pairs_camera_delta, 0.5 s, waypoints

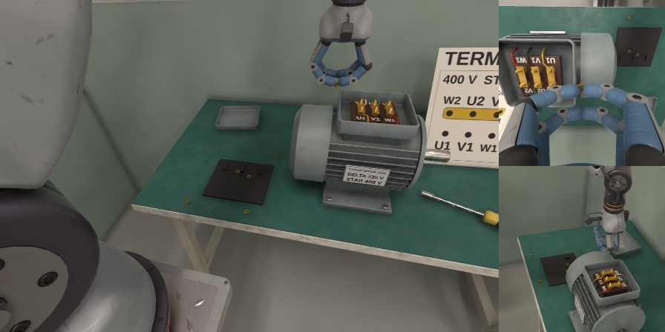R 186 -181 565, 7 73 67, -97 -10 21, 4, tips 18 -10 130, 18 10 131, -18 7 129, -18 -6 129. Base. Camera 535, -7 -73 -68

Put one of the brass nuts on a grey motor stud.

position x=+95 y=+13 z=-6 rotation rx=+0.4 ry=+1.4 rz=+1.0 grip=-4 thumb thumb_x=+0 thumb_y=+3 thumb_z=-2 index index_x=+0 index_y=-5 index_z=-3 middle middle_x=+0 middle_y=-4 middle_z=-2 ring ring_x=+0 ring_y=+3 ring_z=-2 | base forward=+0 left=+0 turn_left=+0.0
